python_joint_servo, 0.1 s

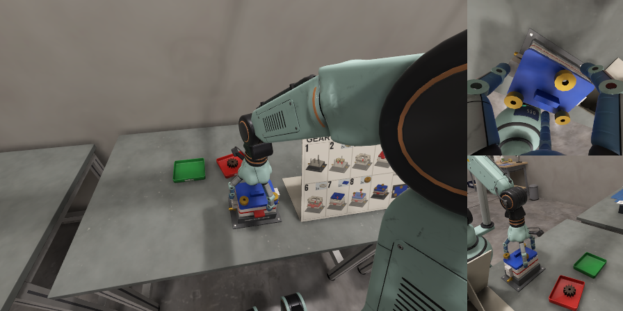R joints -6 5 116 -2 50 104, 375 35 110, -3 -2 -100, -12 -99 2, 123, tips 0 -69 147, 60 35 147, -59 35 147. Torso joints 187. Base. Camera 56 188 619, 69 -19 -70, -27 -96 0
arm.servo_j([-0.101, 0.089, 2.023, -0.040, 0.873, 1.812])
arm.gripper.move(0.123)
arm.move_thumb(0.000, -0.069, 0.147)
arm.move_index(0.060, 0.035, 0.147)
arm.move_middle(-0.059, 0.035, 0.147)
torso.move(0.187)
base.move(0.000, 0.000, 0.000)

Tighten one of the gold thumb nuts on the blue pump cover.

arm.servo_j([-0.101, 0.090, 2.022, -0.041, 0.874, 1.812])
arm.move_middle(-0.061, 0.035, 0.147)
